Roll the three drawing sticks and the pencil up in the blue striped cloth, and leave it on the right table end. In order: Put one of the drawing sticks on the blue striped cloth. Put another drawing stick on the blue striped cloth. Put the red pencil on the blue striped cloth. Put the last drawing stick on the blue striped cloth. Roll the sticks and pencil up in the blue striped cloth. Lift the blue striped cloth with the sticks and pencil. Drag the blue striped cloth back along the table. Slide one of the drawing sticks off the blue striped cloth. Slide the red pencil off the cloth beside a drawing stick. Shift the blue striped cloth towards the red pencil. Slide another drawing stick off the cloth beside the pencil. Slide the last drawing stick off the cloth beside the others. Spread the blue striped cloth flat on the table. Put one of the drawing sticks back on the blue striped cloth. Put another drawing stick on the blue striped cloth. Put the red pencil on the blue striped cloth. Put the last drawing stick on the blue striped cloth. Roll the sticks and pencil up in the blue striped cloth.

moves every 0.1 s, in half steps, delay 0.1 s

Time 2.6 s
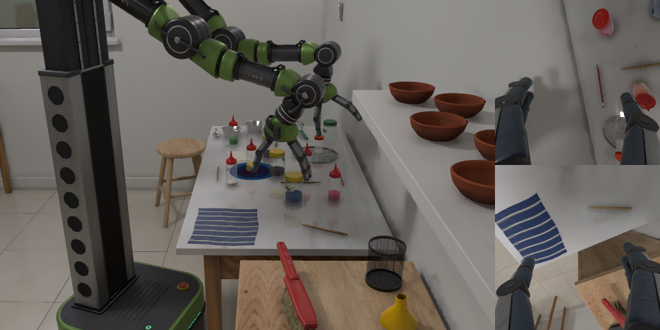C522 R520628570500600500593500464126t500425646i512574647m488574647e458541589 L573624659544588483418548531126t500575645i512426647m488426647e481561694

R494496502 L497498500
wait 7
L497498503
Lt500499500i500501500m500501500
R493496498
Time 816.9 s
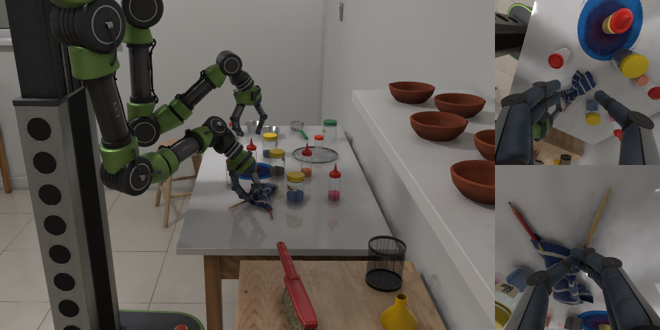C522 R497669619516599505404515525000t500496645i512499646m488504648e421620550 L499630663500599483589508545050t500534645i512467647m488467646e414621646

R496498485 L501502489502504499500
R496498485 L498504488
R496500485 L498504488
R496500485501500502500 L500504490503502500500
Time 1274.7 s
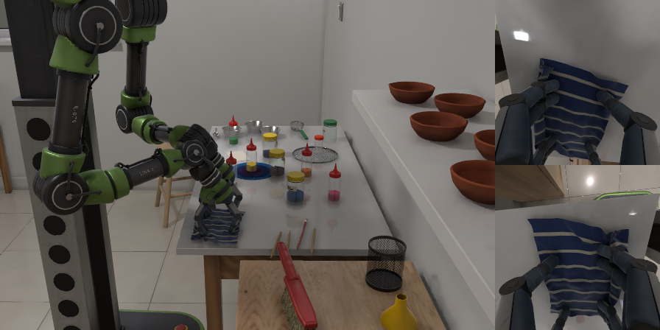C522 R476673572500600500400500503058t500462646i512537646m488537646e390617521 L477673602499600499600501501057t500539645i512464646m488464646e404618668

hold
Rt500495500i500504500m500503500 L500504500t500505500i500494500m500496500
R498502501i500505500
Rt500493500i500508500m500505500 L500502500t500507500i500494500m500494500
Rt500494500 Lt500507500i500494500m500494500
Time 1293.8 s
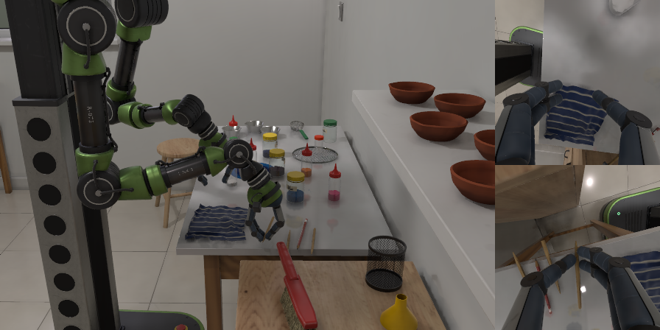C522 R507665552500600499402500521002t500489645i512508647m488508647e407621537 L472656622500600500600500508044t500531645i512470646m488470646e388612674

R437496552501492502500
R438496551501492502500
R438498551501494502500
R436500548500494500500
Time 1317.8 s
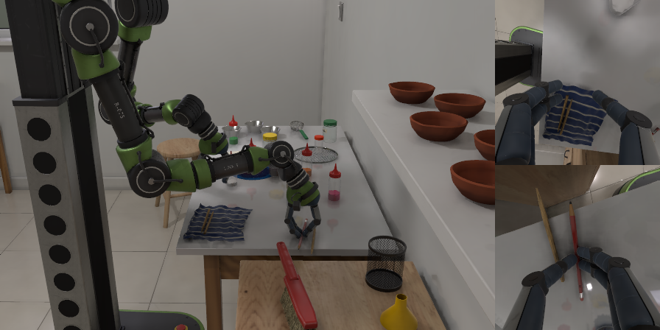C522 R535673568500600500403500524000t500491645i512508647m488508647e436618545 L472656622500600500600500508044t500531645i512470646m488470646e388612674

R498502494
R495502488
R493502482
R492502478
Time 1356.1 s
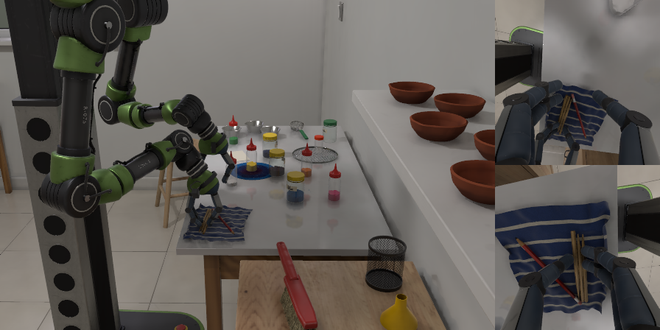C522 R466671582500600495401501511011t500486646i512514647m488513647e397618517 L472656622500600500600500508044t500531645i512470646m488470646e388612674

R496488495502500499500t500498500i500501500m500502500
R495486491
R493484488503498500500t500498500i500502500m500502500
R491484486503498500500
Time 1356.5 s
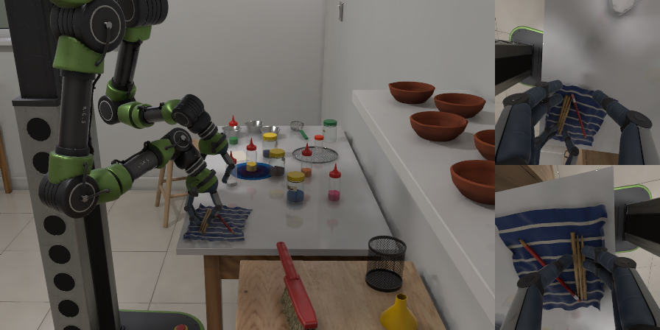C522 R465669581500600496401501511014t500484646i512515647m488515647e396618516 L472656622500600500600500508044t500531645i512470646m488470646e388612674

R491484486t500498500i500502500m500502500
R490486485503500500500
R489488486503500500500i500502500
R489490486m500501500
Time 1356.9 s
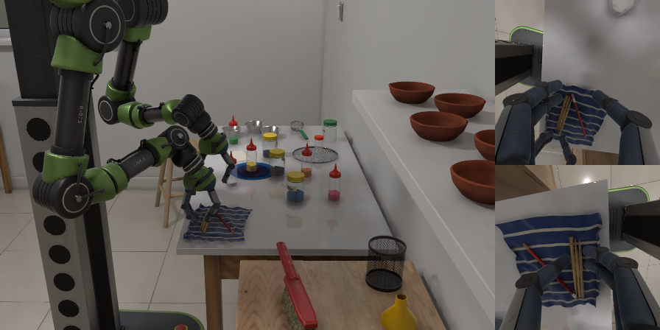C522 R464666578500600498401500510018t500482646i512517647m488517647e394616514 L472656622500600500600500508044t500531645i512470646m488470646e388612674

R489490486503500500500t500499500m500501500
R491492489
R494494492
Rt500500499
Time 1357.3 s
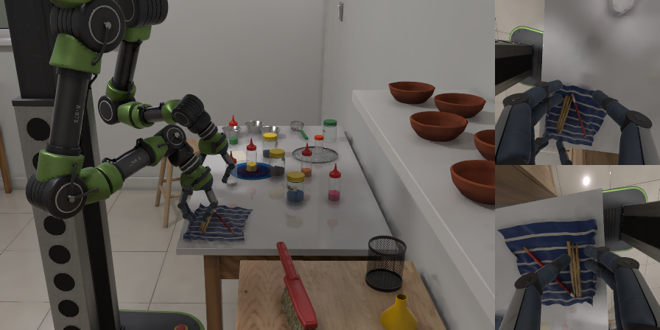C522 R462665576500600499401500510020t500481646i512518647m488518647e391615511 L472655622500600500600500508044t500531645i512470646m488470646e388612674

hold
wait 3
R501500502500498500500
R504500502501498502500t500499500i500501499m500501499
R505500503m500501499
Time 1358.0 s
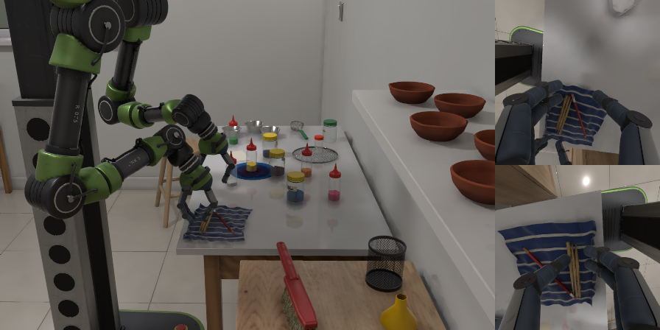C522 R462665576500600499400500510020t500481645i512518647m488518647e391615511 L472655622500600500600500508044t500531645i512470646m488470646e388612674

R507500505501500504500t500498500i500502500m500502500
R511500507501498504500
R511500507499498506500
R514500507499498506500t500499500i500502500m500502500
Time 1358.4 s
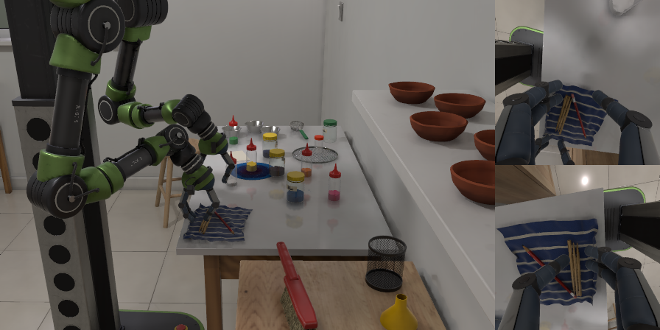C522 R463665577498600500400498509023t500480645i512519647m488519646e391616513 L472655622500600500600500508044t500531645i512470646m488470646e388612674

R511500507499498506500t500499500m500501500
R512500508502498506500i500501500m500501500
R512500508501498504500
R512500508499498506500t500498500i500501500m500502500
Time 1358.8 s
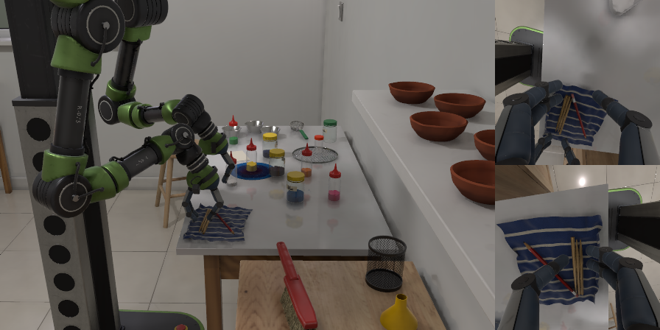C522 R465665578494600500400494508025t500479645i512521647m488520646e393617517 L472656622500600500600500508044t500531645i512470646m488470646e388612674

R512502508499498506500
R510502510501498507500t500499500m500501500
R510502510t500499500i500502500m500501500
R512500508501498504500t500499500m500501500
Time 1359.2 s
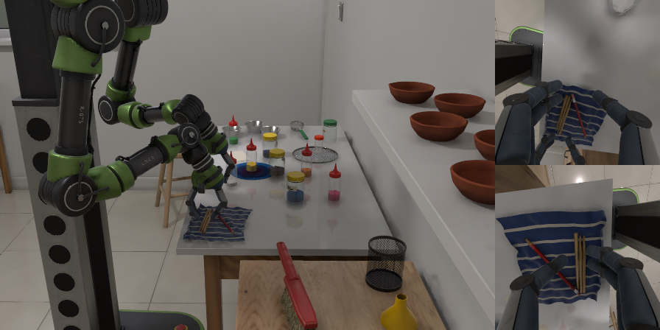C522 R467665580491600500401491506028t500477645i512522647m488522647e395618520 L472656622500600500600500508044t500531645i512470646m488470646e388612674

R512500508499498506500
R511502507501498507500
R511500507501498507500t500498500i500501500m500502500
R511500507
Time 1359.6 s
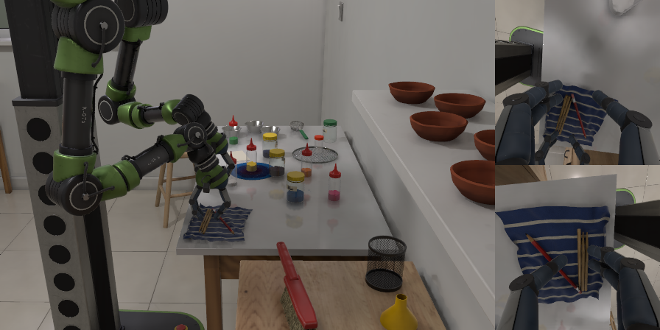C522 R469665581487599500401487505030t500476645i512523647m488523647e397619523 L472656622500600500600500508044t500531645i512470646m488470646e388612674

R512500505501498504500t500499500
R512502505499498506500
R512502505501498507500t500499500i500502500m500501500
R514502507501498507500
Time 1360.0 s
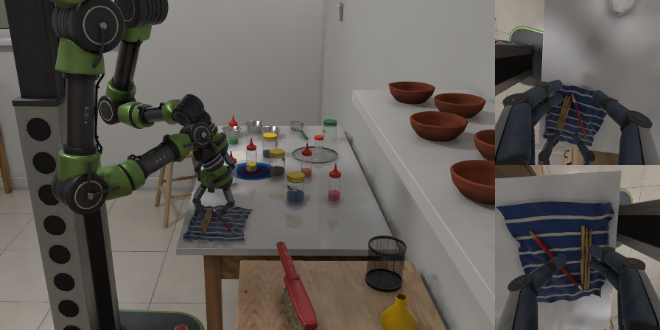C522 R472666582484599500401484504033t500475645i512524647m488524647e399620526 L472656622500600500600500508044t500531645i512470646m488470646e388612674

R514502507501498507500
R512502508499496506500t500498500i500502500m500502500
R511502507501496504500
R511502507502496506500
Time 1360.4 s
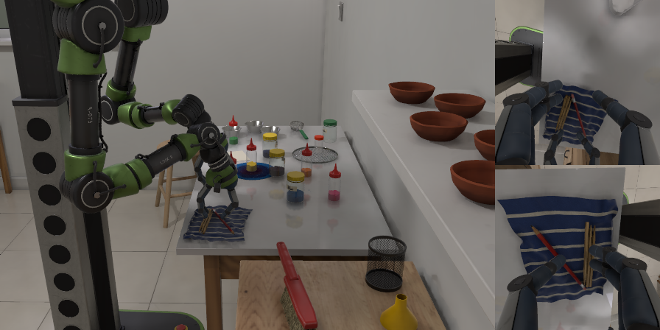C522 R474666584479598500402479503035t500473645i512526647m488525647e403621530 L472656622500600500600500508044t500531645i512470646m488470646e388612674

R511504507502498506500t500499500i500501500m500501500
R512506505501498507500m500501500
R511506507499498506500
R509508505499498506500t500499500
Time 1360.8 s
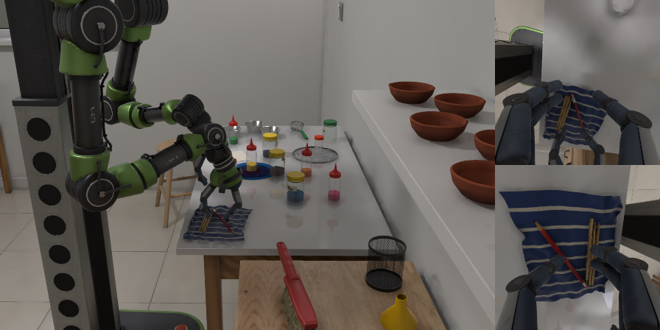C522 R476667585476597500403476500038t500472646i512527647m488527647e405621532 L472656622500600500600500508044t500531645i512470646m488470646e388612674

R507508502
R504510502501498502500
R504510502501498502500
R501510502
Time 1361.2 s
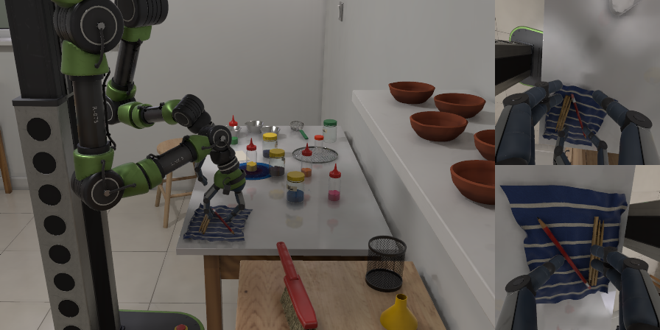C522 R477668586473596500404473500039t500471646i512527647m488527647e407621534 L472656622500600500600500508044t500531645i512470646m488470646e388612674

R501508502
R500506500
hold
hold
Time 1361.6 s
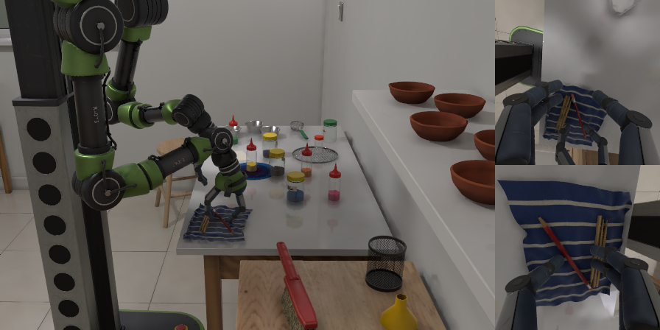C522 R478670586473596500404473499040t500471646i512527647m488527647e408621534 L472656622500600500600500508044t500531645i512470646m488470646e388612674

hold
R497500500
R496500498
R494500499
R493500498
R492500499
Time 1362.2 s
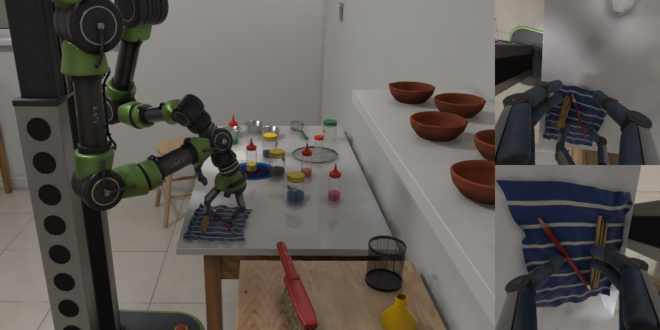C522 R477670586473596500404473499040t500471646i512527647m488527647e407621534 L472656622500600500600500508044t500531645i512470646m488470646e388612674

R490500498
R489500499
R487500500
R486500499
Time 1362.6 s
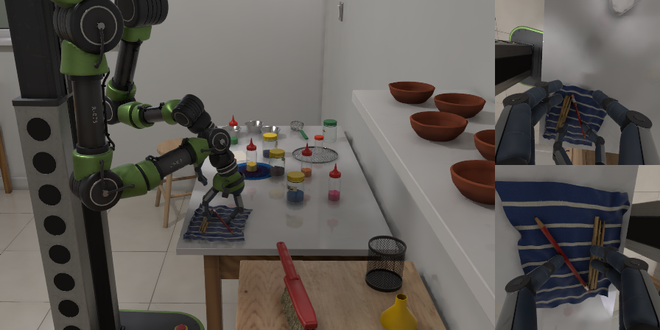C522 R476670586473596500404473499040t500471646i512527647m488527647e406621533 L472656622500600500600500508044t500531645i512470646m488470646e388612674

R486500499
R486500499
R484500500
R484500500
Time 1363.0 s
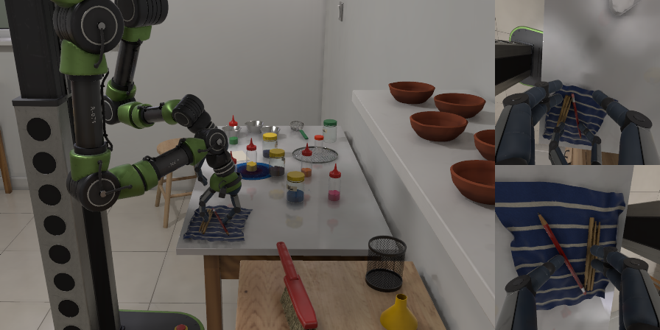C522 R474670586473596500404473499040t500471646i512527647m488527647e405621532 L472656622500600500600500508044t500531645i512470646m488470646e388612674

R483500498498500501500
R483500498
R485500497
R486500499
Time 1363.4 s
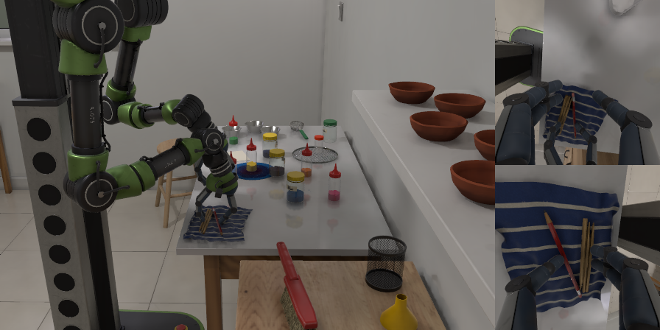C522 R471670586472596500404472499040t500471646i512527647m488527647e404621531 L472656622500600500600500508044t500531645i512470646m488470646e388612674

R486500499
R487500500
R487500500
R489500499
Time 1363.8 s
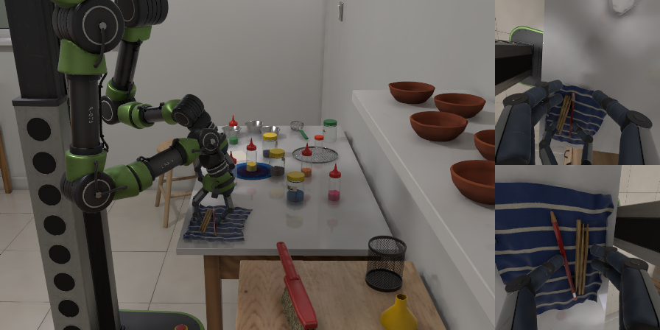C522 R469671585472596499404472499040t500471646i512527647m488527647e403620529 L472656622500600500600500508044t500531645i512470646m488470646e388612674

R490500498
R493500498
R493500498
hold
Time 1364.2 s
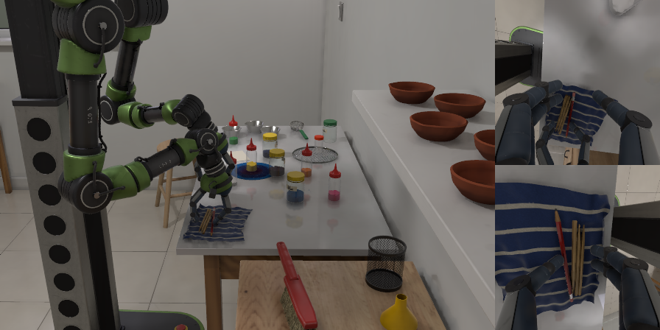C522 R467671585472596499404472499040t500471646i512527647m488527647e402620528 L472656622500600500600500508044t500531645i512470646m488470646e388612674

hold
hold
hold
hold
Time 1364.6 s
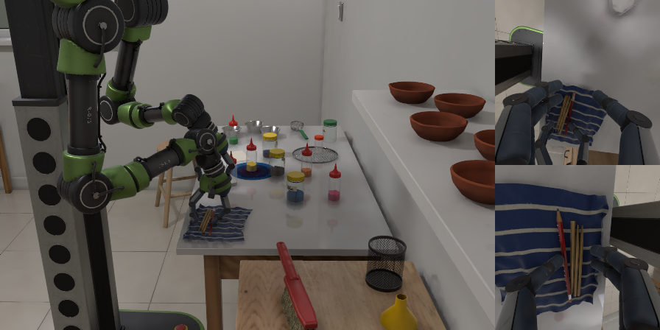C522 R467671585472596499404472499040t500471646i512527647m488527647e401620528 L472656622500600500600500508044t500531645i512470646m488470646e388612674

hold
R497500500
R496500501
R494498499
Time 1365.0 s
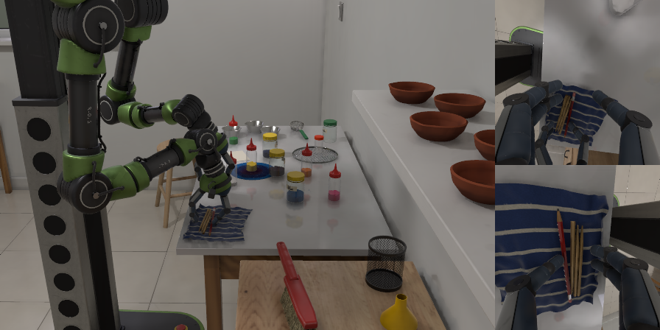C522 R467671585472596499404472499040t500471646i512527647m488527647e401620528 L472656622500600500600500508044t500531645i512470646m488470646e388612674

R493498501500502500500
hold
R494498499
hold
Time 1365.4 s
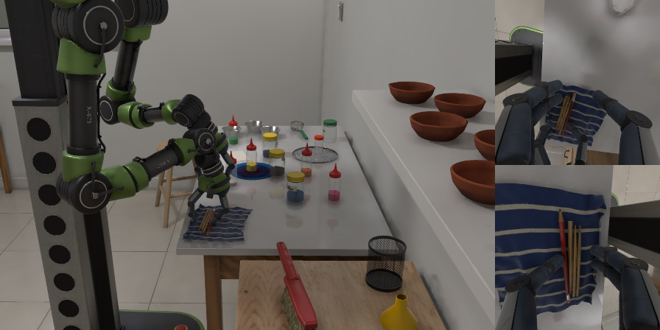C522 R466671585472596500404472500040t500471646i512527647m488527647e401620528 L472656622500600500600500508044t500531645i512470646m488470646e388612674

hold
hold
R500500500
hold
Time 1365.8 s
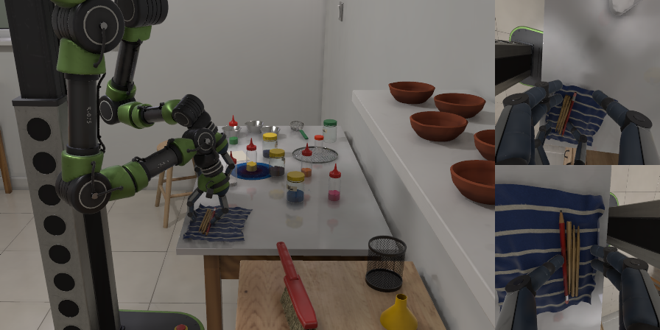C522 R465670585472596500404472500040t500471646i512527647m488527647e401620527 L472656622500600500600500508044t500531645i512470646m488470646e388612674

hold
R500498500 L497500497
R499496498500500497500t500501500 L496500495500502500500t500499500i500501500
R500494497 L494502492t500496500i500503500m500503500
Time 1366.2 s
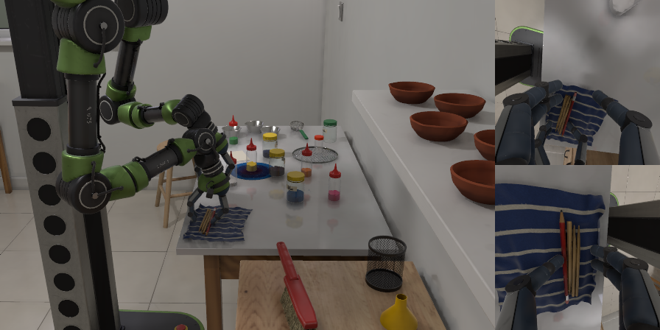C522 R466670585472596500404472500040t500471646i512527647m488527647e401620527 L472656621500600500600500508044t500531645i512470646m488470646e388612674

R500492497499500496500i500498500m500499500 L492504491500504500500t500498500m500502500
R500488497501500494500t500501500i500499500 L489506486500504500500t500496499i500503499m500503499
R500486497501500494500 L487508485500506500500t500499500i500502500m500502500
R498486494499502493500t500504499i500497499m500497499 L484508480500506500500t500497500i500502500m500502500
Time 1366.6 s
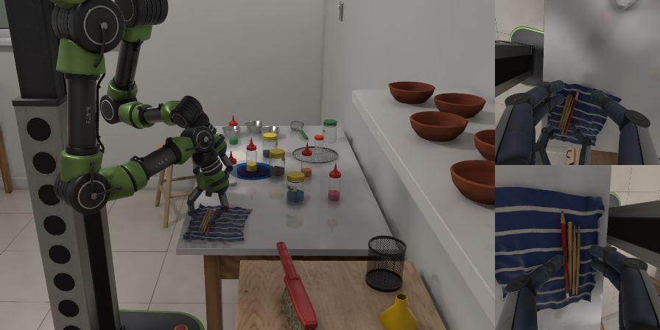C522 R466669585475597500403475500038t500472646i512526647m488527647e400620527 L470656620500600500600500506038t500528645i512473646m488473646e389612676

R496488493499502493500t500501500i500499500m500499500 L482508478500508500500t500498501i500502501m500502501
R492492491500504490500t500504499i500496499m500497499 L483510476500508500500t500497500i500502500m500502500
R490494488500504490500t500502500i500498500m500498500 L484512474500508500500t500492498i500507499m500507499
R489496486500506490500t500504499i500497499m500497499 L483512473500508500500t500498500i500502500m500502500
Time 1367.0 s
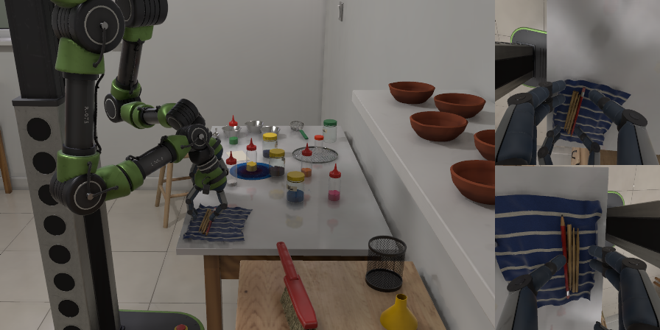C522 R465667584480598500402480502033t500475645i512524646m488525646e399619525 L467658616500600500600500502033t500525645i512475647m488475646e392611679

R486498486500506490500t500502500i500498500m500498500 L481514474500508500500t500495499i500505499m500505499
R484498487500506490500t500502500i500498500 L483514476500508500500t500501500i500501500m500501500
R484498487500506490500t500506498i500495499m500496499 L482514478500508500500t500496499i500504499m500504499
R484500487500506490500t500501500i500499500m500500501 L482514478500506500500t500500501i500500501m500500501
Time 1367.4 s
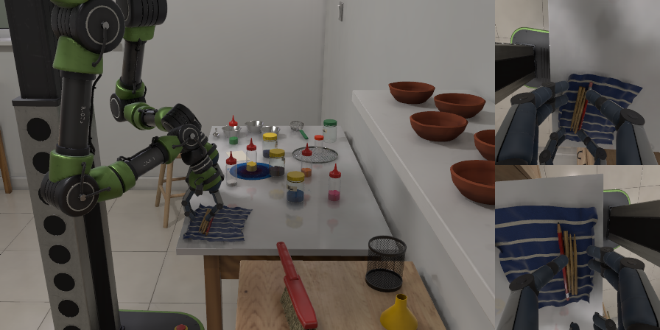C522 R463667581486599500401486505027t500478645i512521646m488522646e396618520 L465661611500600500600500497025t500521644i512479646m488479646e396612681

R483502486500506490500t500504499i500496499m500496499 L482516478500506500500t500496500i500503500m500502500
R481502487500506490500t500499502i500500501m500498501 L482516478500506500500t500500501i500500501m500500501
R479502486500506490500t500501500i500498500m500498500 L484518480500506500500t500495499i500505499m500505499
R479502486500504490500t500508498i500493499m500494499 L482518481t500500501i500501500m500501500
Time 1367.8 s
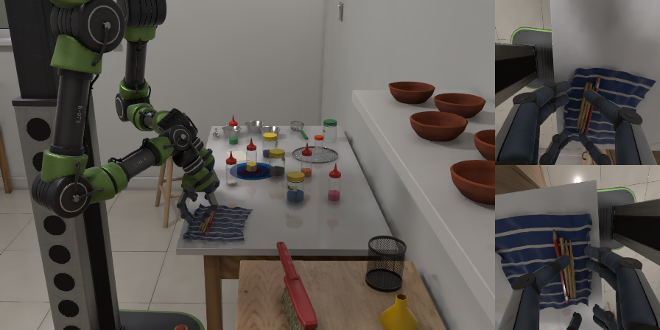C522 R460667579492600500401492509022t500481645i512519646m488520646e393616515 L462663608500600500600500493021t500519645i512481646m488480646e399612682

R479504486498504491500t500501500i500499500m500499500 L482516481498504501500t500496499i500504499m500503499
R481506490499502493500t500504499i500497499m500497499 L482514484498504501500t500500501i500500501m500500501
R482508491499502493500t500498502i500501501m500499501 L484514487500504500500t500497499i500503500m500503500
R486506493501500494500t500500501i500499500 L488512489500504500500t500500501i500500501m500500501
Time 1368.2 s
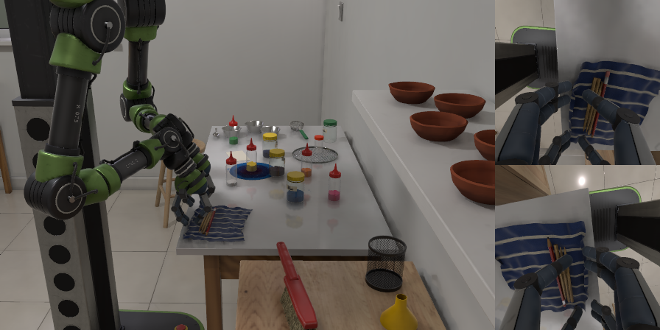C522 R457668577497600500401497511015t500484644i512515645m488517645e392614509 L459666605500600500600500490016t500516645i512483646m488483646e402613683

R488506495501500494500t500504499i500496499m500496499 L491510492t500502500
R491504495t500501500i500499500m500499500 L494508492t500502501
Rt500499501i500501501
R496502498m500502501
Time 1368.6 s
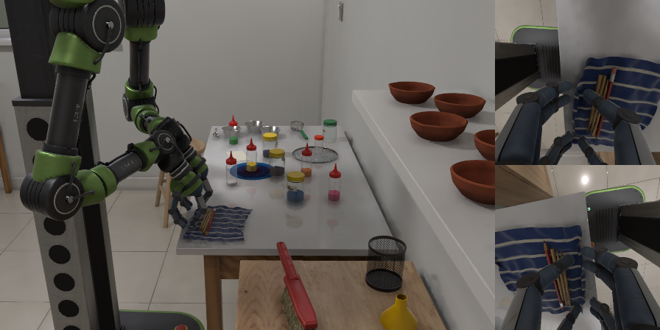C522 R455669576500600500401500511012t500486644i512514645m488514646e392613505 L457668603500600500599500489017t500517645i512484647m488483647e404613684

Rt500498501
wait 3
L500502500
R500502500 L500504500
R499506498 L502506499500502500500
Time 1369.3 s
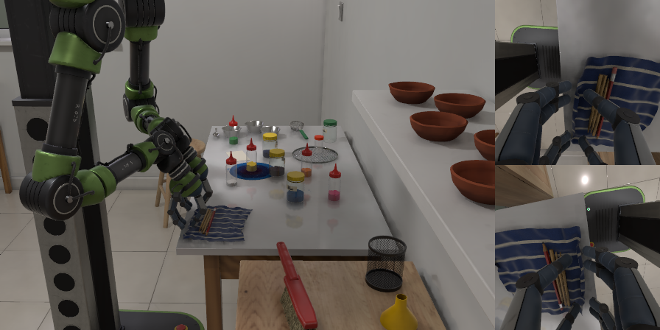C522 R455669576500600500401500511015t500483645i512515646m488516646e391613505 L457668603500600500599500489017t500518646i512483647m488483647e405613684

R497508500 L502508499
R497508500 L502508499
R497508500 L501510502
R497510500 L501510502
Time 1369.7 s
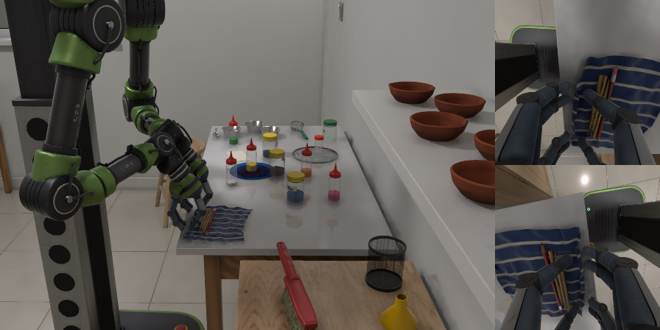C522 R455670576500600500401500511015t500483645i512515646m488516646e391613504 L457670603500600500599500488017t500518646i512483647m488483647e404613683

R497510500 L501510502
L500508500
R500504500499502498500 L502506499
hold
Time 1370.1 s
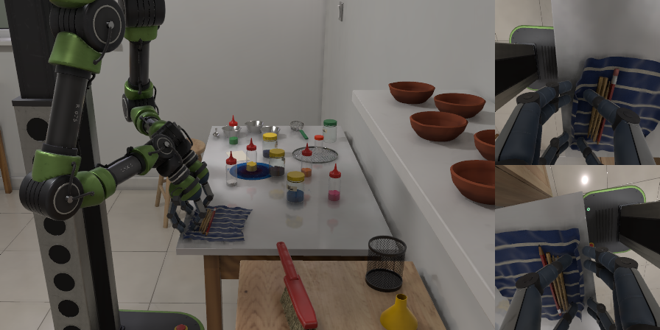C522 R454672575500600500401500511015t500483645i512515646m488516646e392613504 L458672603500600500599500488017t500518646i512483647m488483647e404613683

hold
hold
hold
R498502501 L498502501
hold
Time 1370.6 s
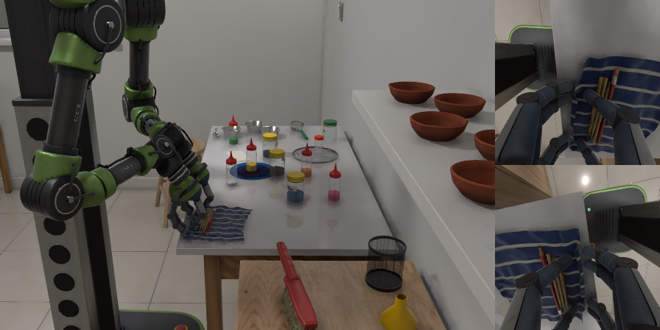C522 R454672575501600499401501512015t500483645i512515646m488516646e392613504 L458672603500600500599500488017t500518646i512483647m488483647e404613683

R500504500 L498504501
R500506500 L500506500
R500506500 L500506500
R500506500 L500506500
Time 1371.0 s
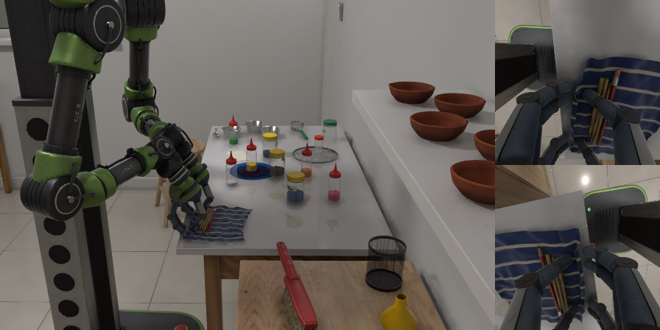C522 R454673576501600500401501512015t500483645i512515646m488516646e392613504 L458673603500600500599500488017t500517645i512483647m488483647e404613683

R499506498 L500506500t500501500
Rt500499500
L498506501500500500500
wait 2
Rt500499501 Li500501500m500501500
